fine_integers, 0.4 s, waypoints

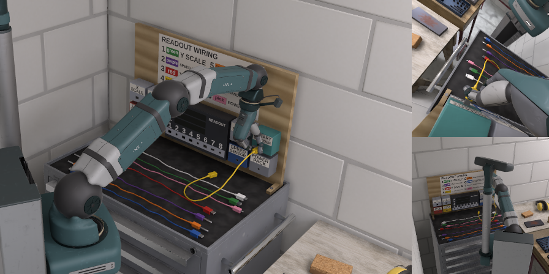R 676 223 150, 49 10 -87, -84 -21 -50, 0, tips 52 47 115, 21 44 118, 5 41 64. Base. Camera -255 -1235 1118, 41 78 -48, 90 -43 6
67610,22255,15001,-21244,16774,-4683,0,5157,4717,11533,2057,4357,11810,510,4072,6397,0,0,0

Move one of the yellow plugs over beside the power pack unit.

67812,22371,14967,-21253,16765,-4678,0,5065,4697,11572,2053,4312,11786,508,4073,6398,17,0,-3
